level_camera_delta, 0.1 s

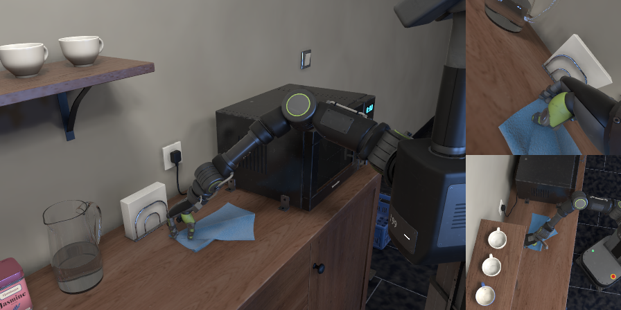R -173 669 986, 7 100 -4, -92 8 38, 34, tips 16 24 114, 25 73 114, 7 76 114, -12 46 64, -26 44 58. Camera 690, -1 39 92, 100 3 0

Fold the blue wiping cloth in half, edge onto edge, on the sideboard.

R496482504501501502501t500500500i501503500m500500500r500500499l500500500
